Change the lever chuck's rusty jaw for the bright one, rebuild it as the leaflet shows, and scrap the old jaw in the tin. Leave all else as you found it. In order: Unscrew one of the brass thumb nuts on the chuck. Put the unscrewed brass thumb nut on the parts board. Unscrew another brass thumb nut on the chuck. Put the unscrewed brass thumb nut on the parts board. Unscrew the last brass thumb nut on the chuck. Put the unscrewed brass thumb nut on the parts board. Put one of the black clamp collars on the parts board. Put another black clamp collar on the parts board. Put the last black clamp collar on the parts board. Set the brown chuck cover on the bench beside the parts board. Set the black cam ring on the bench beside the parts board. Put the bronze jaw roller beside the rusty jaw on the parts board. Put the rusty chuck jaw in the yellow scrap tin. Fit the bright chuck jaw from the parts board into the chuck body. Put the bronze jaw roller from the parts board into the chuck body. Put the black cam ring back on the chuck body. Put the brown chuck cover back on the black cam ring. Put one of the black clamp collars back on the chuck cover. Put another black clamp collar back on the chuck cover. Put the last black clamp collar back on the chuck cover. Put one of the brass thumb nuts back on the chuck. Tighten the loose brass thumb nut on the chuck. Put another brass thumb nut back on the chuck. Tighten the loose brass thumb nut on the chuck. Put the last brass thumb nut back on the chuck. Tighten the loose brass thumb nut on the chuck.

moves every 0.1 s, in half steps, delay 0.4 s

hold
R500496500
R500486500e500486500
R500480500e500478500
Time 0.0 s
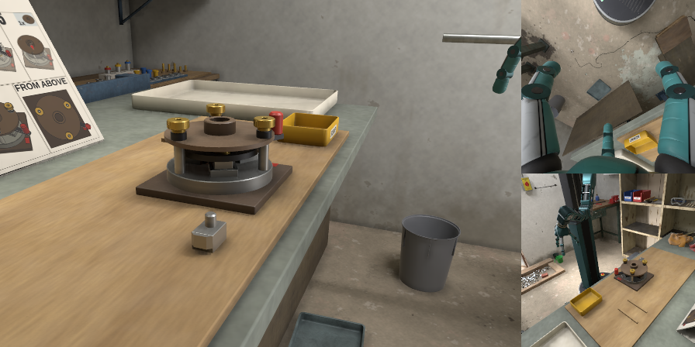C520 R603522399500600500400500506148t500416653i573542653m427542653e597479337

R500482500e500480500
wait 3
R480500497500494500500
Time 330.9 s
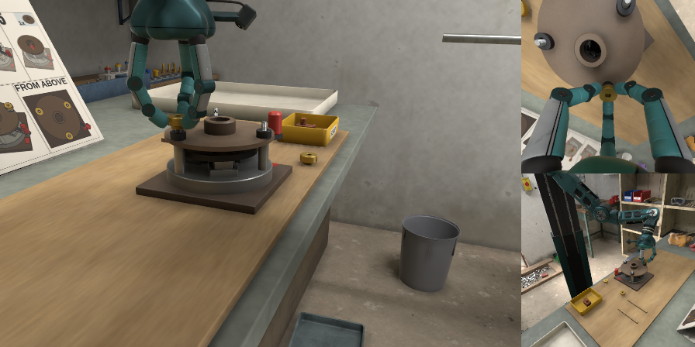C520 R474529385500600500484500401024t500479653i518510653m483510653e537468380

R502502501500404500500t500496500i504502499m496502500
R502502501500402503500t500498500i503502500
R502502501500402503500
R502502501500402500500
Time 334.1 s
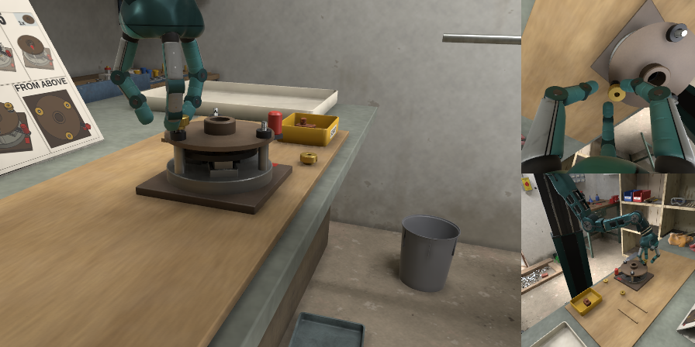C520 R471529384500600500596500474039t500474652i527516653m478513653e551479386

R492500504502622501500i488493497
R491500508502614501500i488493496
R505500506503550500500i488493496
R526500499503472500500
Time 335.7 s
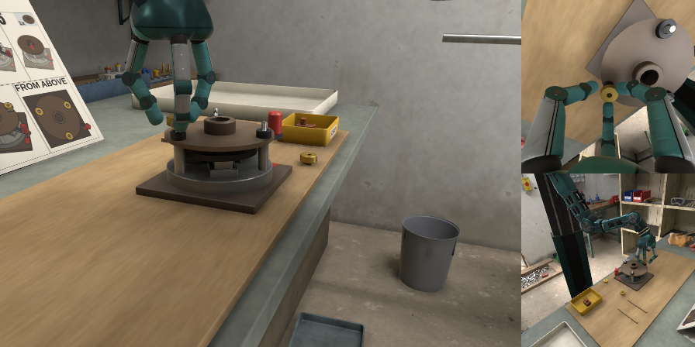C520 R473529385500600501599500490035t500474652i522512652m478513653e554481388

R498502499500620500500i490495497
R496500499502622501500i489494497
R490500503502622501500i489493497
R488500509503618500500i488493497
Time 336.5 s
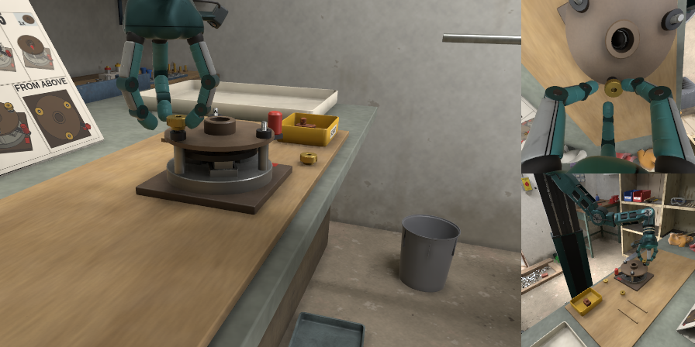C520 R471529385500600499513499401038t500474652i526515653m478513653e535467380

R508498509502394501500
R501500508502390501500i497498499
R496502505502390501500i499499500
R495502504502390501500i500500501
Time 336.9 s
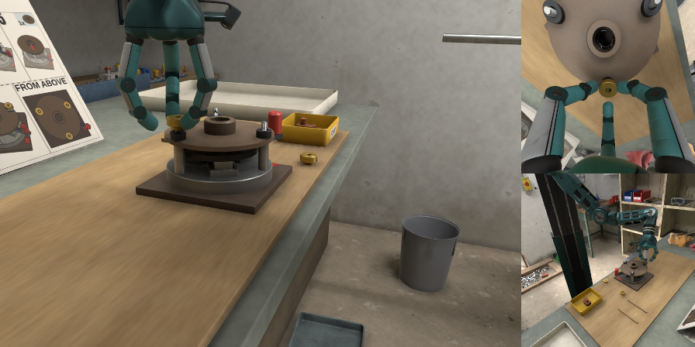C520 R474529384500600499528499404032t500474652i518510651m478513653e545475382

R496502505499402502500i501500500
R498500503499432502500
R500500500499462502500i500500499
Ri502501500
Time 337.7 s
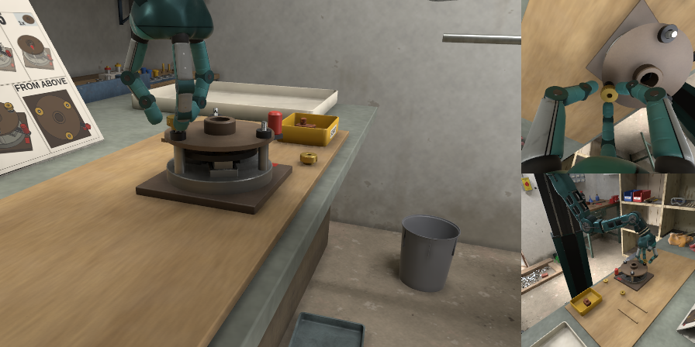C520 R474529385500600500600500491033t500474652i520511651m478513653e557482389

R483500490
R476500485500516500500
R483502492500560500500
R492502501498598499500
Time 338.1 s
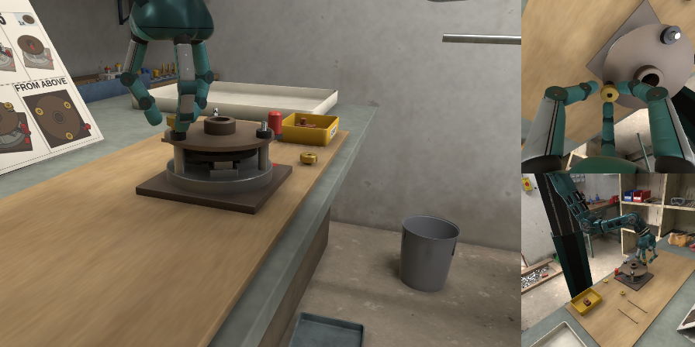C520 R474529385500600500600500492035t500474652i522513652m478513653e556482389

R498502503500616500500i494496499
R498500503500618500500i493496498
R497500500502618501500i491495498
R495500504502620501500i490494497
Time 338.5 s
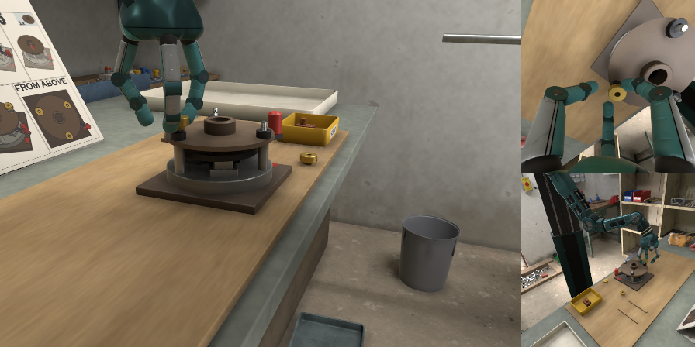C520 R471529384500600500594500466039t500474652i528516654m478513653e551479386

R491500508502620501500
R497498510502590501500i489494497
R514498501502516501500i489494496
R528498493500446500500i488493496
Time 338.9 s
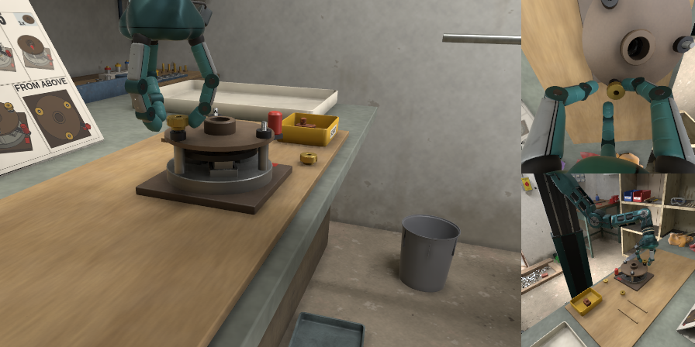C520 R471530385500600499540499408039t500474652i528516654m478513653e541472381

R521498496500400500500i490494496
R509498502500382500500
R502500504500374500500i497499499
R499502504502374501500i499500500
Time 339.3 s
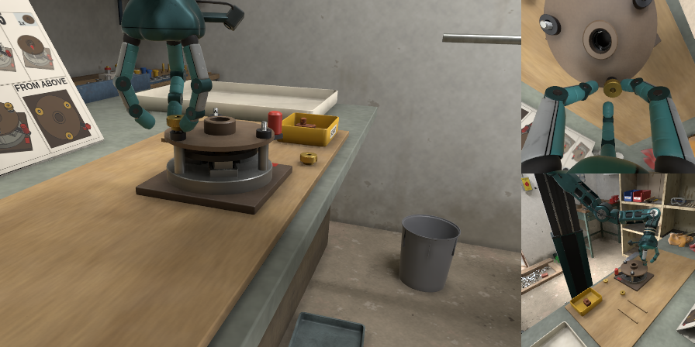C520 R473530385500600499511499401034t500474652i521512652m478513653e540471381

R498502503500376503500i501500500
R494500501499390502500i502501500
R482498491499432502500i502501501
R472500484499484502500i502501501
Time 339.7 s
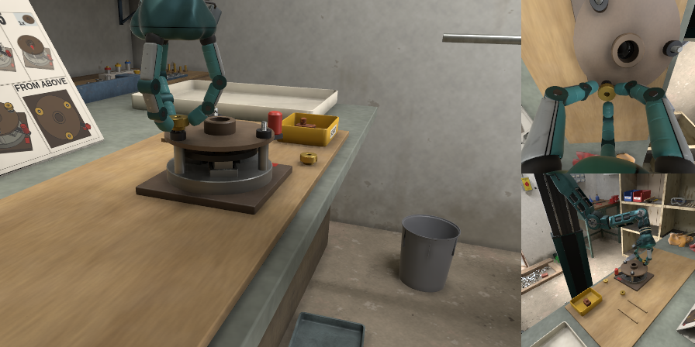C520 R475529385501600500576499435031t500474652i517510650m478513653e553480385

R480502490500546500500
R490504500500592500500
R498504503500616500500
R499502502500620500500i493496498
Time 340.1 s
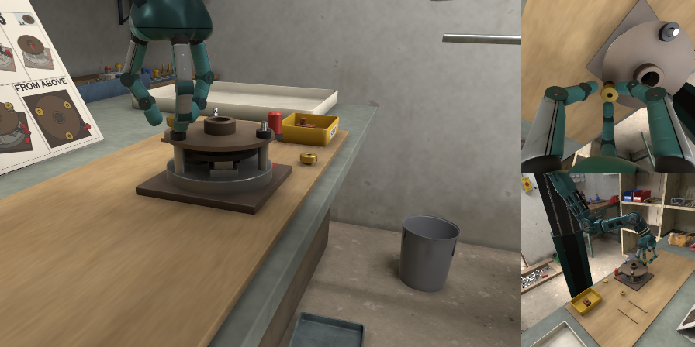C520 R472529385500600500600500491035t500474652i523513652m478513653e554481388

R497502500500620500500
R493500502502620501500i491495497
R489500504502622501500i490494497
R492500507503602500500
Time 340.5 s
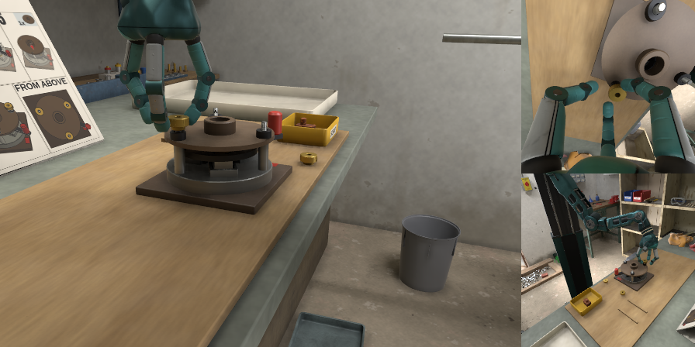C520 R471530386501600499569499428039t500474652i527516653m478513653e547477384

R510500503503534500500i489494497
R529500495503460500500i489493496
R528500496502408501500i489494496
R514498505502384501500
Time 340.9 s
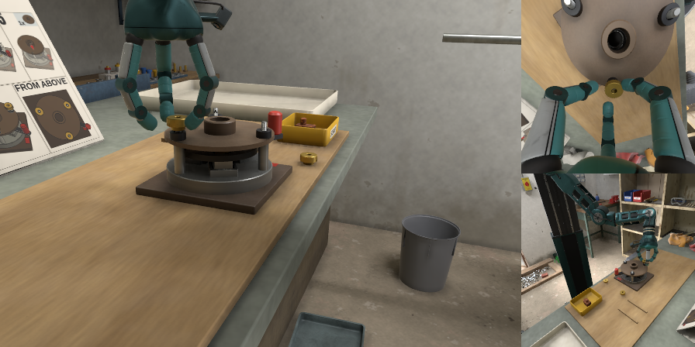C520 R471530386500600498505498400039t500474652i527515653m478513653e535466381

R502498507502376501500i498499499
R499500504502374501500
R496502502499378502500i501501500
R496502502499384502500i502501501
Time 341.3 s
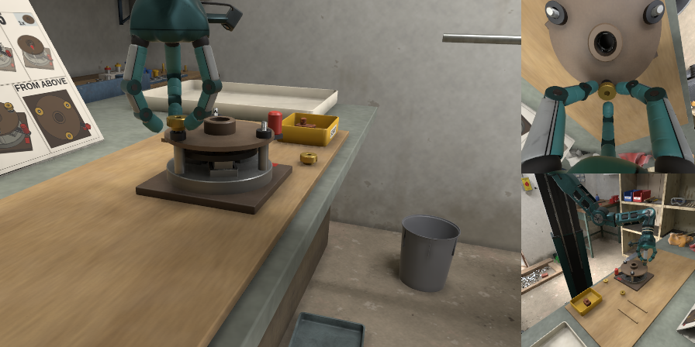C520 R474530385500600499536499407031t500474652i517510650m478513653e547476382

R485498494500422503500i502501501
R475498483500472503500i502501501
R478500486500536500500i501501501
R490502497498584499500
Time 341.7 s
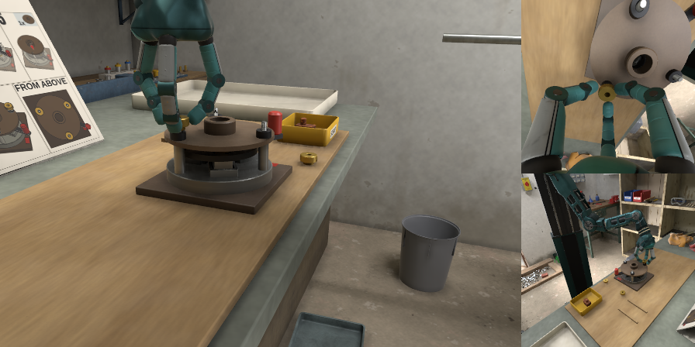C520 R474530385501600500595499468032t500474652i519511651m478513653e556482388

R496502502498612499500
R498502503500620500500i493496498
R496502502502622501500i492495498
R493502502502620501500i491495497
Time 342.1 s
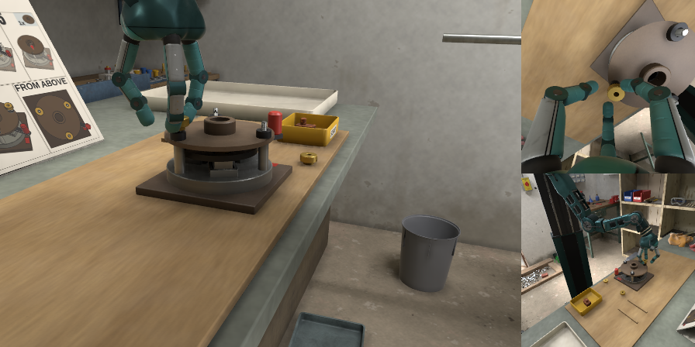C520 R471529384500600500597500474039t500474652i527516654m478513653e552480386

R491500506502620501500i490494497
R490498510503612500500i490494496
R506500505503550500500i489494496
R525500497503472500500
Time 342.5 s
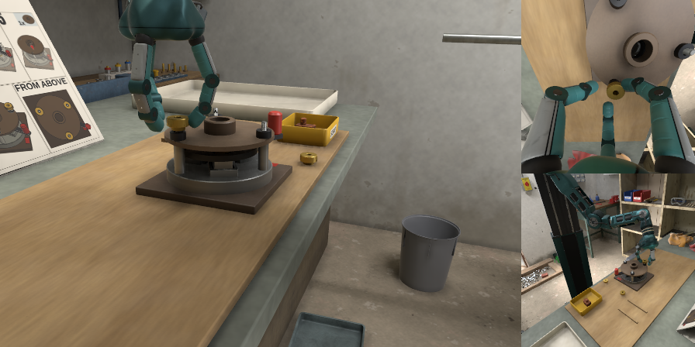C520 R471530385500600499547499412039t500474652i527516654m478513653e542473382

R530502497502414501500i489494496
R516498505502388501500
R505498506502378501500
R499500504502374501500i499499500
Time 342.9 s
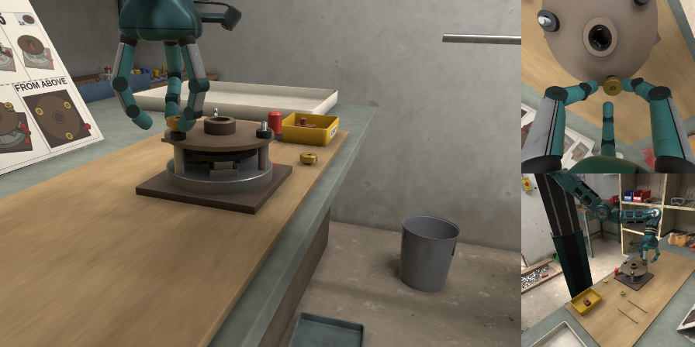C520 R472530385500600499498499400036t500474652i523514652m478513653e538470381

R498502503502376501500i499500500
R498500503502380501500i501501501
R486498495500414503500i502501501
R475498483499460502500
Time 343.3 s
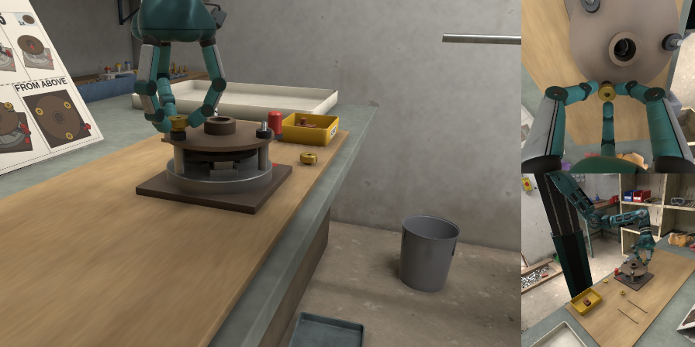C520 R475530385500600499569499428031t500474652i517510650m478513653e552480385

R475500486498522499500i501501500
R485502496498576499500
R493504502500610500500
R499504502500618500500i493496498
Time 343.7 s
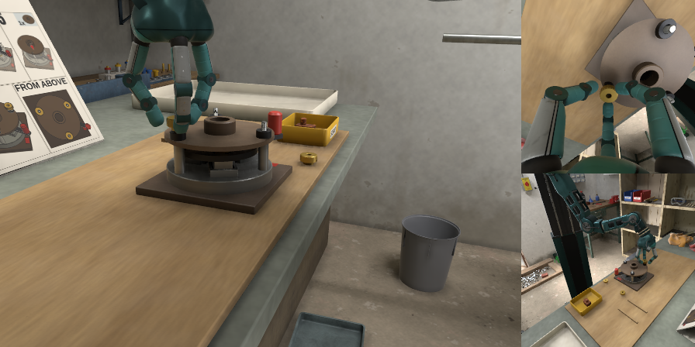C520 R473530385500600500600500490035t500474652i522512652m478513653e555481388

R500502500502620501500
R497500500502622501500i491495497
R492500504502622501500i490494497
R488500509502618501500i490494497
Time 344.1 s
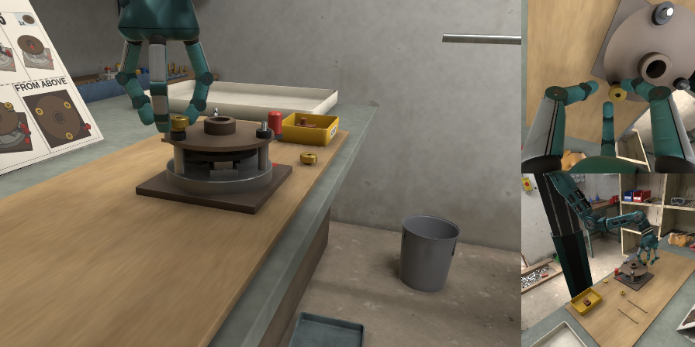C520 R470530386501600500581499442039t500474652i527516653m478513653e548477384

R500498507503562500500i489494497
R518498499503482500500i488493497
R531500496503426500500i488493496
R522498501502402501500
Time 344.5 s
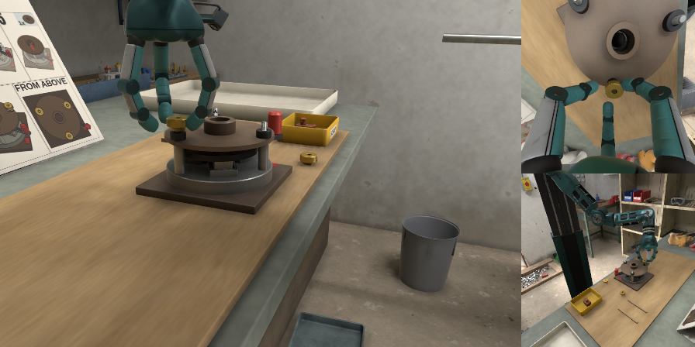C520 R471530386500600499512499401039t500474652i527515653m478513653e536467381

R508498506502394501500
R500500507502390501500i498499499
R496500505502390501500i499500500
R496500502502390501500i501500500
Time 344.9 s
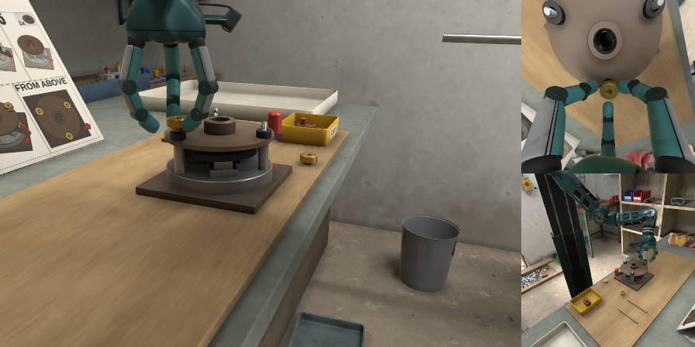C520 R474530385501600499528499404032t500474652i518510651m478513653e545475382

R499500502500402503500i502501500
R499500502499432502500i502501500
R502500501499462502500
Ri503502501
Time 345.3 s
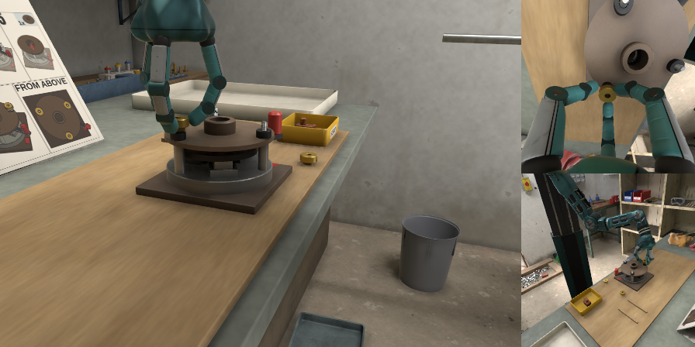C520 R474530385501600500591499459032t500474652i518511651m478513653e555481386

R500502500500496500500
R500500500
hold
R495500496i501501501
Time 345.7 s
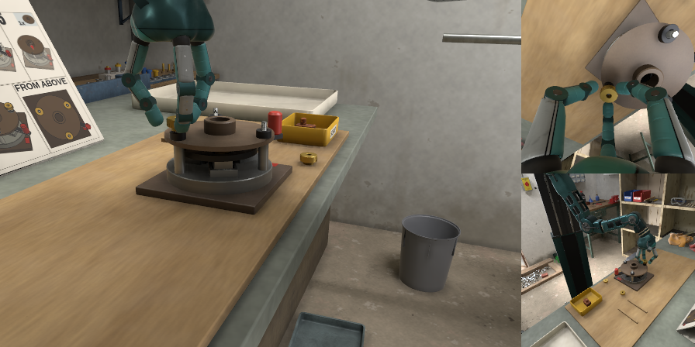C520 R474530386499600500600501492033t500474652i520511651m478513653e557483389

R482500487
R475498483500518500500
R483500492500560497500
R492500501498598499500i496498499
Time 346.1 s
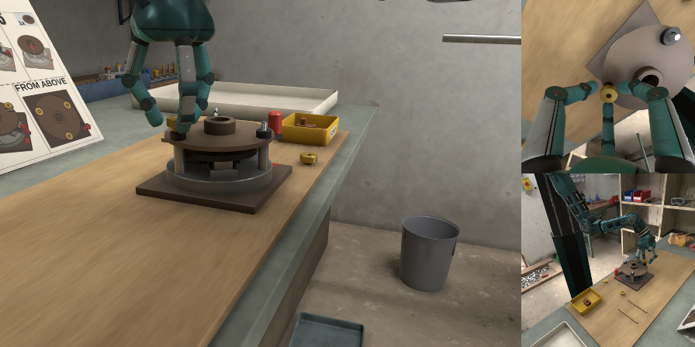C520 R474530386500600500600500492035t500474652i522513652m478513653e557482389

R498502503500614500500i494497498
R498500503502618501500i493496498
R496500502502620501500i492495498
R493500502502620501500i491495497
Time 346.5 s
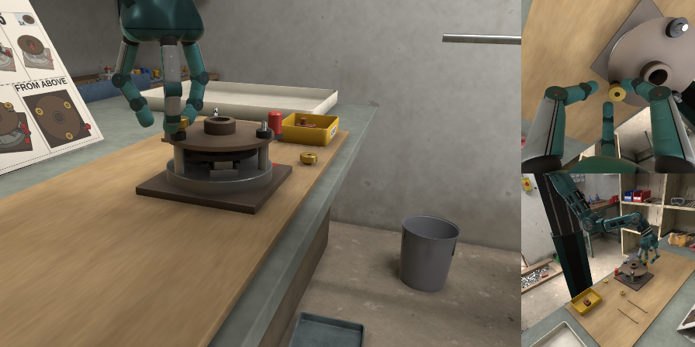C520 R471530384501600500594499466039t500474652i527516654m478513653e551479386

R491500506502620501500
R495498506502590501500i490494497
R513498500502516501500i489494497
R528498493500444500500i489494496
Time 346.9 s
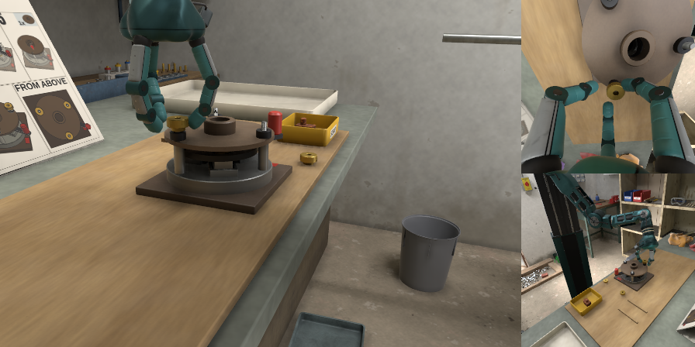C520 R471530386500600499530499405039t500474652i527516654m478513653e541472381

R524498495500400500500i490494496
R510498503500382500500
R501500506500376500500i499499500
R498500506502374501500i501501501
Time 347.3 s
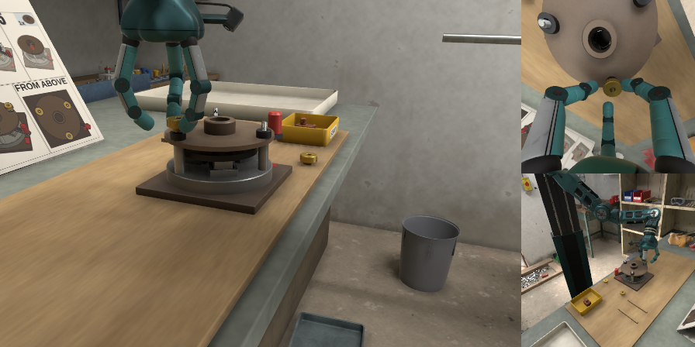C520 R472530385500600500503500400035t500474652i523513653m478513653e540471381

R498500503500376503500i502501501
R496500499500390503500i502501501
R482500491499432502500i502501501
R474500485499484502500i503501501
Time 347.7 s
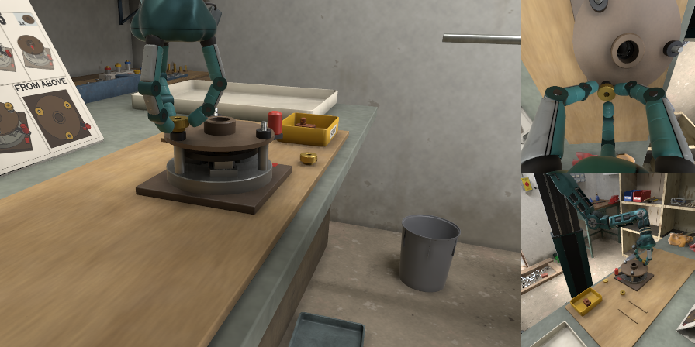C520 R475530385501600500576499434031t500474652i517510650m478513653e553480385

R479500492500546500500
R490502500500592500500
R496502505500614500500i495497498
R499502502500620500500i494496498
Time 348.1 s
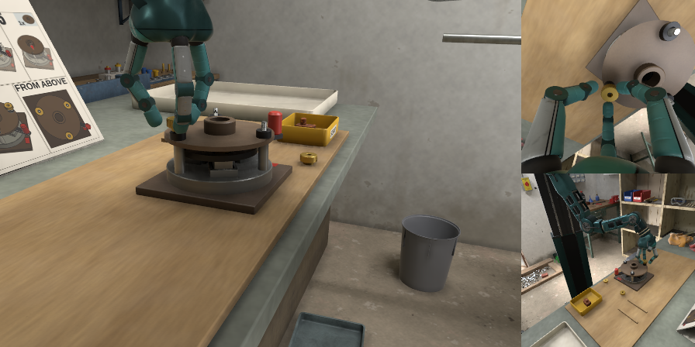C520 R472530385500600500600500491036t500474652i523513653m478513653e554481388

R498500499500622500500i493496498
R494500501502620501500i491495497
R491500506502620501500
R493500510503602500500i490494497
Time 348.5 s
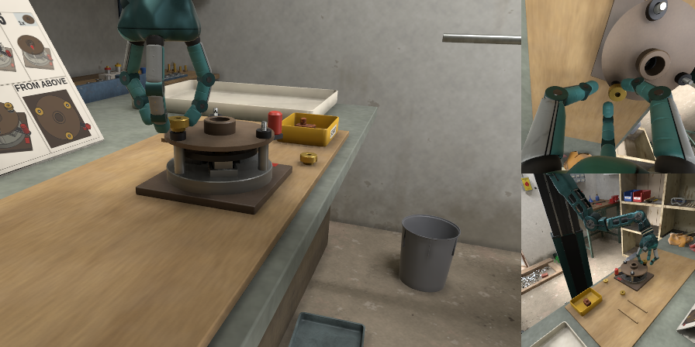C520 R471530386501600500576499436039t500474652i527516654m478513653e548477384

R510498503503534500500i490494497
R528498496503460500500i489494497
R527500498502408501500i490494496
R512498504502384501500
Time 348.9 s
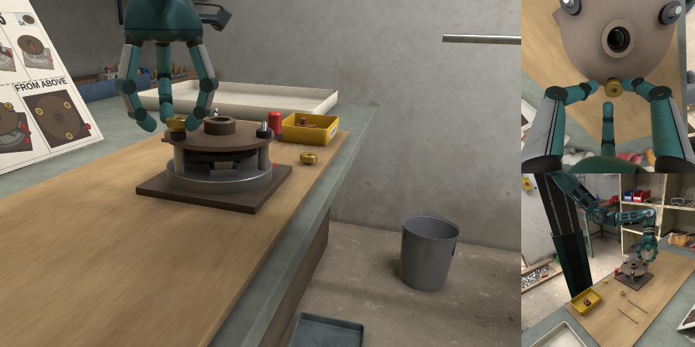C520 R471530386500600498505498400039t500474652i527516653m478513653e535466381

R502498504502376501500i497498499
R499500504502374501500i499499500
R498502503500376500500i500500501
R496500502499384502500i501501501
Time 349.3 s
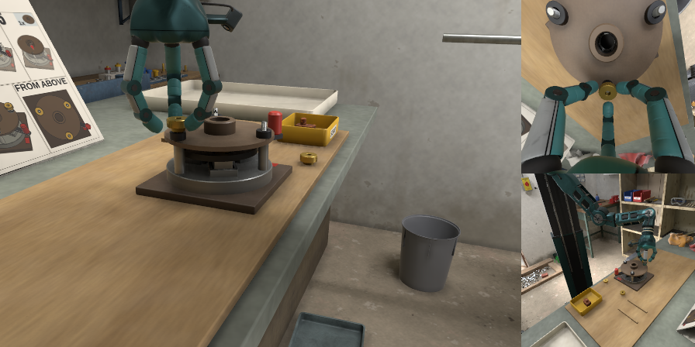C520 R474530385500600499536499407032t500474652i518510650m478513653e547476382

R485498494500422503500i502501501
R474498485500472503500
R477500487500534500500i501500500
R488502499498584499500
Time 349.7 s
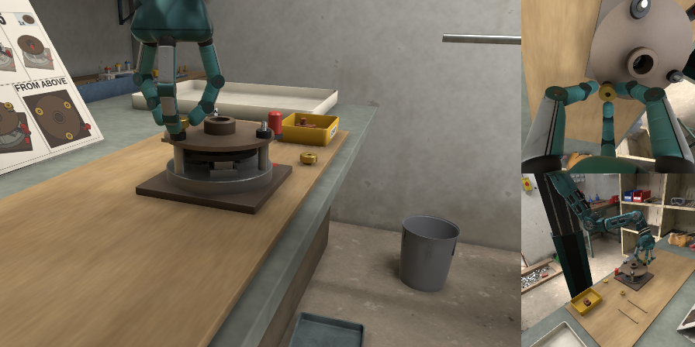C520 R474530385501600500595499468032t500474652i519511651m478513653e556482388

R496502502498612499500
R499502502500620500500i493496498
R497502500502622501500i492496497
R496502502502622501500i491495497
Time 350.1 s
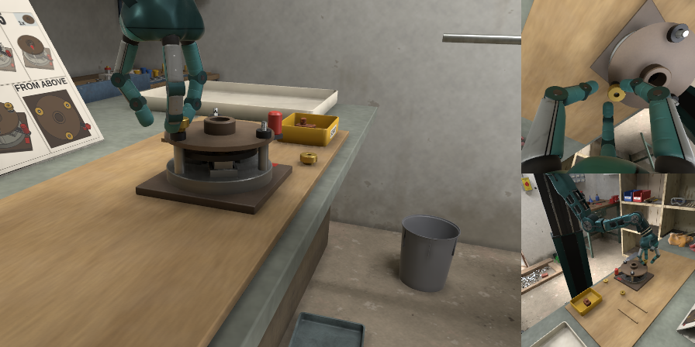C520 R471530385500600500597500475038t500474652i527515654m478513653e552479386

R492502504502620501500i490494497
R491500506503612500500i489494497
R505500504503550500500i489494496
R525500497503476500500i489493496
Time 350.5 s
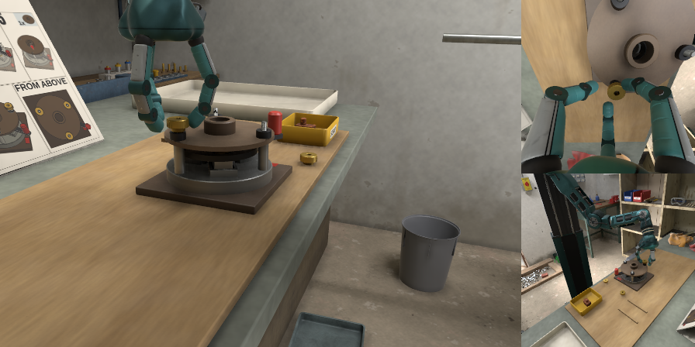C520 R471530386501600499548499412039t500474652i527516654m478513653e542473382

R530500497502418501500i489494496
R518498503502390501500
R504498505502378501500
R499500504502376501500i499499500
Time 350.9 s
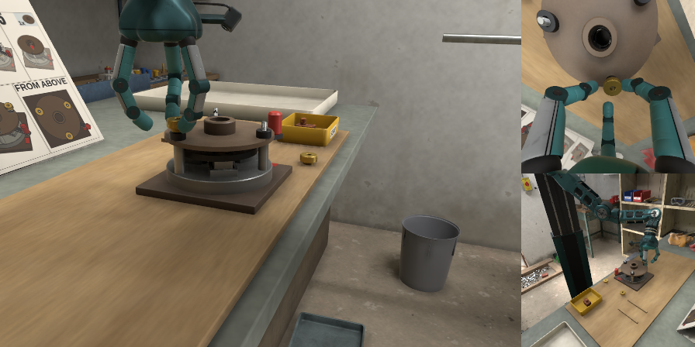C520 R472531385500600499498499400036t500474652i524514652m478513653e538469381

R498502503502376501500i500500501
R499502502500378500500i501501501
R490500497499408502500i502501501
R477498487499456502500i502501500
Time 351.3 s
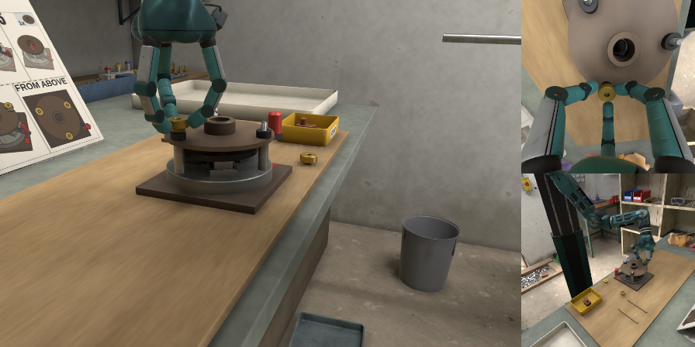C520 R475530385501600500576499435031t500474652i517510650m478513653e552479385

R475500486499516502500
R485500494500572500500i499499499
R494502501500606500500
R499502502500618500500i494497499
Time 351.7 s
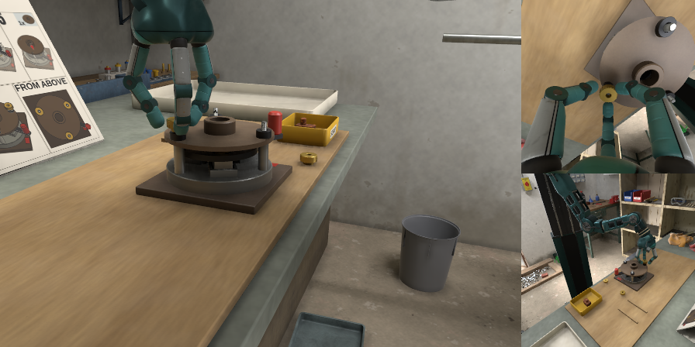C520 R473530385500600500600500490034t500474652i521512652m478513653e555481388

R497500500502620501500i493496498
R496500502502622501500i491495498
R492500504502622501500
R490500510503620500500i490494497
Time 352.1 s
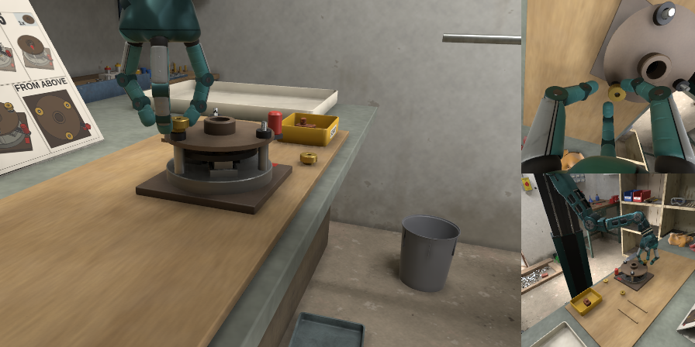C520 R471530385501600500583499444039t500474652i527516653m478513653e549478384

R500498507503568500500i490494497
R518498499503490500500i489494497
R529500495502430501500i488493496
R523498500502404501500
